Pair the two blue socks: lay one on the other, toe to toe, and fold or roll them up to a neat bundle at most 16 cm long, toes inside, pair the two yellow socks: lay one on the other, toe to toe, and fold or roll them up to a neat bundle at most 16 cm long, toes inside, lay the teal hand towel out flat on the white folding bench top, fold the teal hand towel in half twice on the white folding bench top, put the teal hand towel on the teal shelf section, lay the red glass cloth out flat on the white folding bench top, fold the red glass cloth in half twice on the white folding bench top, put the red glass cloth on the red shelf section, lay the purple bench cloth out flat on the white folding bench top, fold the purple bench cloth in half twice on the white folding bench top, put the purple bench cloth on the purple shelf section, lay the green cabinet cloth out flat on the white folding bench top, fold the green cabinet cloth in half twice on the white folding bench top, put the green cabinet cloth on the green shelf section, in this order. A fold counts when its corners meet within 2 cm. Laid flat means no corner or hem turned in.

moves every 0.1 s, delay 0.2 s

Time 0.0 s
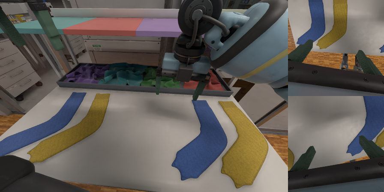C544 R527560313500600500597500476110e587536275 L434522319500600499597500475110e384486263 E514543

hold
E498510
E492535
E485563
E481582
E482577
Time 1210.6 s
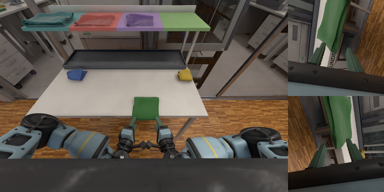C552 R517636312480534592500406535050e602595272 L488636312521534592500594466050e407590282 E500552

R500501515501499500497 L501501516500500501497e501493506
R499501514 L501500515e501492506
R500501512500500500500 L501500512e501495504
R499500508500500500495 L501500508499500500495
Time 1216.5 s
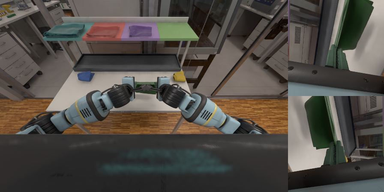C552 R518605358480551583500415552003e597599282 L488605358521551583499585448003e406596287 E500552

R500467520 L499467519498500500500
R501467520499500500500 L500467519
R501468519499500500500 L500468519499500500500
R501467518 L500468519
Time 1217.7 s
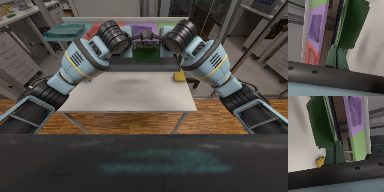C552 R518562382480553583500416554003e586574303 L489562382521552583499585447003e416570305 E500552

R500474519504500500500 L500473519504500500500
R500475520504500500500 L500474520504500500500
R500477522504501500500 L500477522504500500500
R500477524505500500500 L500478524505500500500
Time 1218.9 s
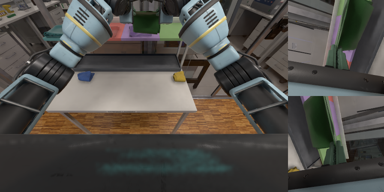C552 R518536411480536591500407537003e573555311 L489535411521536591499593463003e429552312 E500552

R500500515 L499499515502500500500
R500500510502500500500 L500499510
R500500504 L500500505501499500500
R501501501
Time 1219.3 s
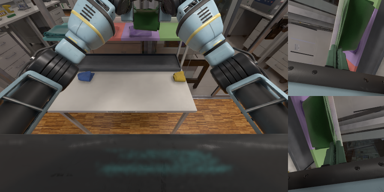C552 R518535419480533592500406534003e569551312 L489534419521533592499594467003e434549312 E500552

hold
hold
hold
R500500500
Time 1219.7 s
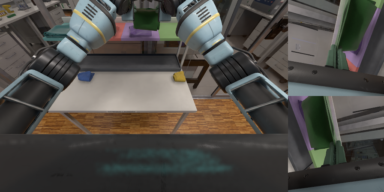C552 R518535420480532593500405533003e568551312 L489534420521532592499595467003e435548312 E500552

hold
hold
hold
hold
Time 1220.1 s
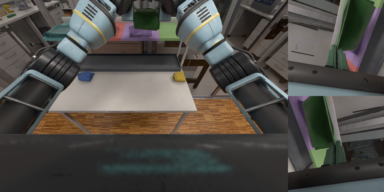C552 R518535420480532593500405533003e568551312 L489534420521532592499595467003e435548312 E500552

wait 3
B503497500
B507492500
B511487500
L503502502500500500500 B515483500
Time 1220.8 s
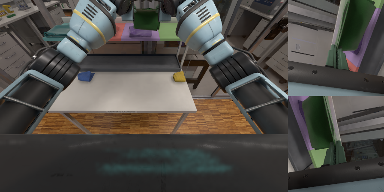C552 R518535420480532593500405532003e568551312 L489534420521532593499595468003e435548313 E500552

B519478500
B523474500
B525470500
B528467500
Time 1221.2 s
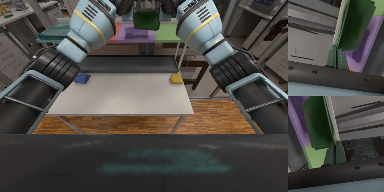C552 R518535420480532593500405533003e567551311 L489534420521532593500595468003e434549311 E500552

B530466500
B531464500
B532463500
B532463500
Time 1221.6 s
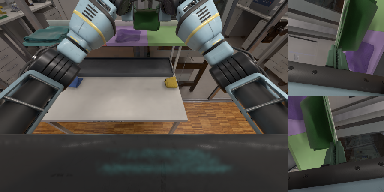C552 R518535420480532593500405533003e566551310 L489534420521532593500595468003e433549311 E500552

B532463500
B531464500
B529466500
B526469500
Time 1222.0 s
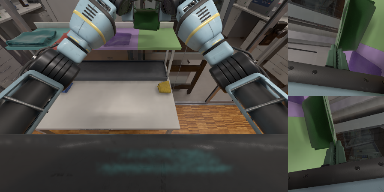C552 R518535420480532593500405533003e566551310 L489534420521532593500595468003e433549311 E500552

B524472500
B521476500
L498499499 B517480500
B513485500
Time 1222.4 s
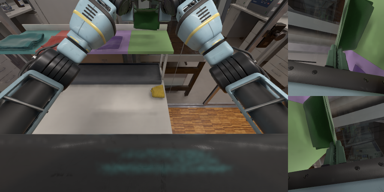C552 R518535420480532593500405533003e566551310 L489535420521532593499595468003e433549311 E500552

B509489500
B505494500
hold
hold
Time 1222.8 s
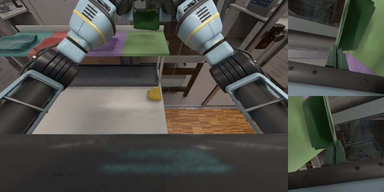C552 R518535420480532592500406533003e567551311 L489535420521532592499595468003e434549312 E500552

hold
hold
hold
hold
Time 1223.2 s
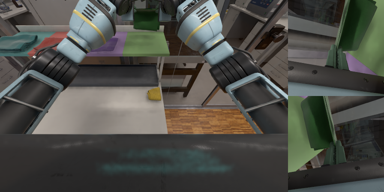C552 R518535420480532593500405533003e568551312 L489534420521532593500595468003e435549313 E500552

hold
hold
hold
R500500500
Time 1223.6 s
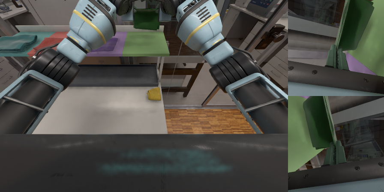C552 R518535420480532593500405533003e568551312 L489534420521532593500595468003e435549312 E500552

hold
hold
hold
hold
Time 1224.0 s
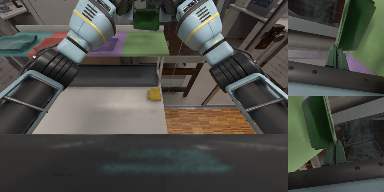C552 R518535420480532593500405533003e568551312 L489534420521532593500595468003e435549312 E500552

hold
hold
hold
hold
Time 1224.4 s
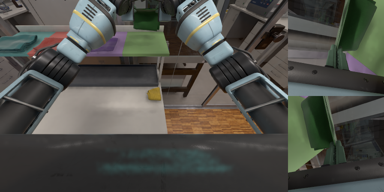C552 R518535420480532593500405533003e568551312 L489534420521532593500595468003e435549312 E500552

hold
hold
hold
hold
hold
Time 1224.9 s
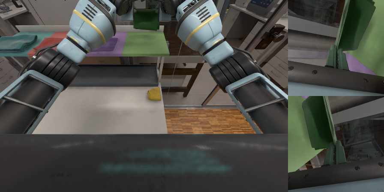C552 R518535420480532593500405533003e568551312 L489534420521532593500595468003e435549312 E500552

hold
hold
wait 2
R500503500 L500503500
R500507500 L500507500
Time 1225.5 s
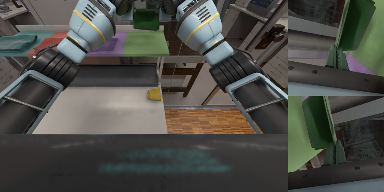C552 R518535420480532593500405533003e568551312 L489534420521532593500595468003e435549312 E500552

R500512499 L501512499
R500515499 L501515499
R500517499 L501518499
R500518498 L500519499
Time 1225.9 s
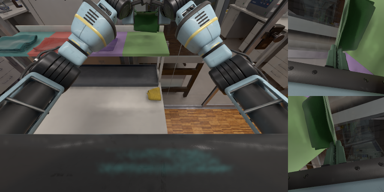C552 R518539420480532593500405533003e569553311 L489538420521532593499595468003e434551312 E500552

R500518495 L500518497499500500500
R500518493499500501500 L500519494498500500500
R500518491498500501500 L500518491498500500500
R500519490497500500500 L500519489497500500500
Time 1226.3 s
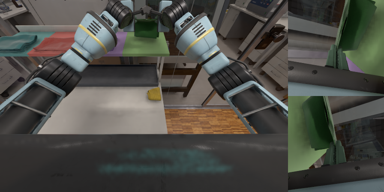C552 R518546418480532593500406533003e571559310 L489546418521533592500594467003e433556311 E500552

R500517490497500500500 L500516489497500500500
R500514490497500500500 L500515490
R499513490497500500500 L500513491498500500500
R500512491 L500513491497500500500
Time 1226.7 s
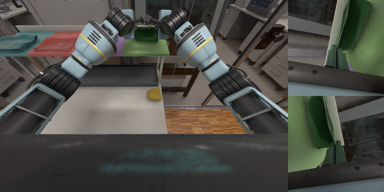C552 R518554414480536591501407537003e573565309 L489553414521536591500593463003e430561310 E500552

R500512491498500500500 L500511491497500500500
R500512491497500500500 L500512491497500500500
R499511492497500500500 L500512492
R499512492497500500500 L500512492498501500500
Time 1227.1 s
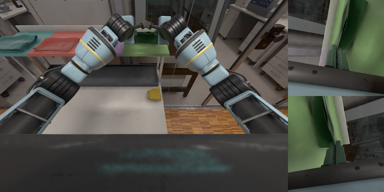C552 R518559410480539590501408540003e575568308 L489559410521539590500592460003e427565309 E500552

R500512491 L499512492497500500500
R500511491498500500500 L499510492497500500500
R500510492497500500500 L500510492497500500500
R500510493 L500510492
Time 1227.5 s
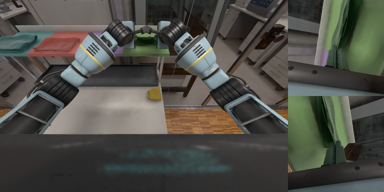C552 R518564406480542589501410543003e577572306 L489564406521542588500590457003e425568308 E500552

R500509494498500500500 L500509493498500500500
R500509494498500500500 L500509493498500500500
R500507494498500500500 L500508494498500500500
R500508494498500500500 L500508494498500500500
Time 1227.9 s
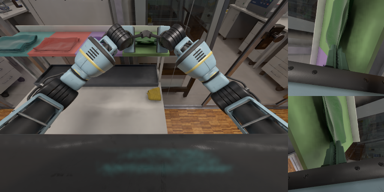C552 R518568403480545587501411546003e578574305 L489568403521545587499589454003e424571307 E500552

R500507494 L500506495498500500500
R500506495499500499500 L500505495
R500504496 L501504495
R500503496499500500500 L501504496
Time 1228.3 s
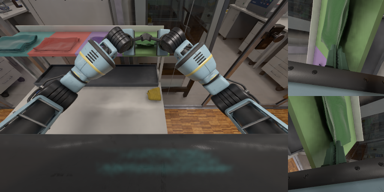C552 R518571401480547586501412548003e579576304 L489571401521547585500587452003e423573306 E500552

R501504496 L500503496
R501503497 L500503496
R500502497
L500501499
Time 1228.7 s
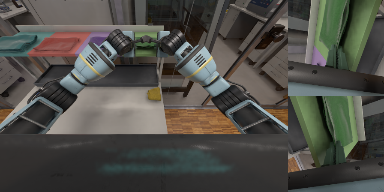C552 R518573399480548586501413549003e580577303 L489572399521547585499587452003e422574305 E500552

hold
hold
hold
R500499500500500500514 L499500500500500500514
R500498501501500500512 L498499501500500500512
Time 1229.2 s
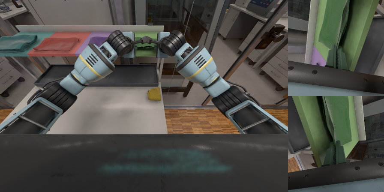C552 R518573399480548586500413549003e581578303 L489573398521548585499587452003e422575305 E500552

R500497501 L498498502
R499499501500499500506 L498499502499500501505
R499497502 L498497503
R500497502499500500509 L499498502500500500507
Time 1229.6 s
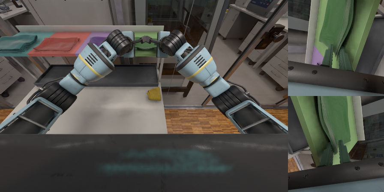C552 R518572399480547586500412548015e581578303 L488572399521548585499587452016e421574305 E500552

R500497502 L500497501
R500499501 L500499500
R500499500 L500498499
R500499498 L500498498
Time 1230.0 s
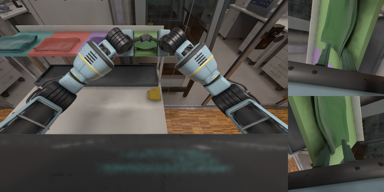C552 R518571400479547586500412548028e580576304 L488571400521547586499588452028e422573306 E500552

R500499495 L500498495
R500499492 L500499493500500500504
R500499491 L500500491
R499499490500500500505 L500500490
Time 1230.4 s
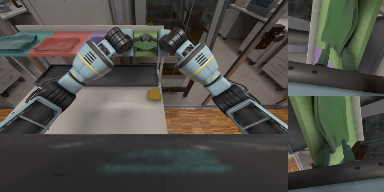C552 R518571398479547586500412548028e581577303 L488570398521547585499588452029e421574306 E500552

R500500490 L500501490
R500500489 L500500489
R500499487 L501498487499500500500
R500497485499500500505 L500497486499500500503
